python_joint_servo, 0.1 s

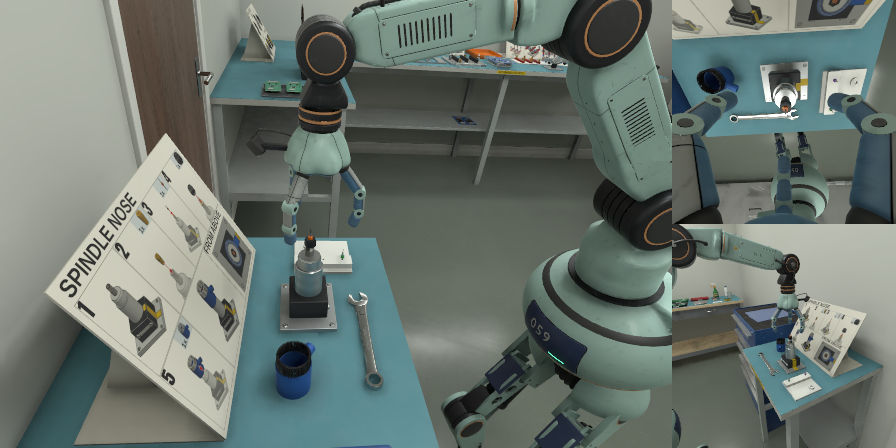R joints 16 26 71 3 75 124, 539 -145 203, 1 0 -100, -77 -64 -1, 110, tips 0 -65 147, 54 31 146, -53 31 146. Torso joints 255. Camera 735 379 553, -34 -77 -54, -93 37 7
arm.servo_j([0.272, 0.445, 1.236, 0.048, 1.301, 2.170])
arm.gripper.move(0.110)
arm.move_thumb(0.000, -0.065, 0.147)
arm.move_index(0.054, 0.031, 0.146)
arm.move_middle(-0.053, 0.031, 0.146)
torso.move(0.255)

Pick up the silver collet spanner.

arm.servo_j([0.250, 0.391, 1.304, 0.048, 1.288, 1.772])
arm.gripper.move(0.091)
arm.move_thumb(0.000, -0.058, 0.147)
arm.move_index(0.043, 0.025, 0.146)
arm.move_middle(-0.042, 0.024, 0.146)
